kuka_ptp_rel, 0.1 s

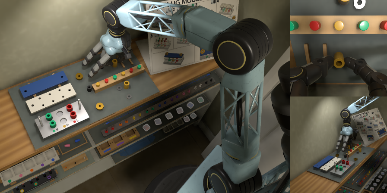R joints 23 24 21 98 -10 60 -68, 704 -72 45, 0 0 -100, 34 94 0, 16, tips 0 -20 175, 30 120 161, 0 19 177, -30 121 160. Torso joints 260. Camera 187 508 1108, 25 -44 -86, -74 -66 12

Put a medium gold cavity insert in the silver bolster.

GRIP(0.9)
SET_index({index_x 0.0, index_y -3.6, index_z 1.8})
SET_ring({ring_x 0.0, ring_y -1.7, ring_z 1.5})
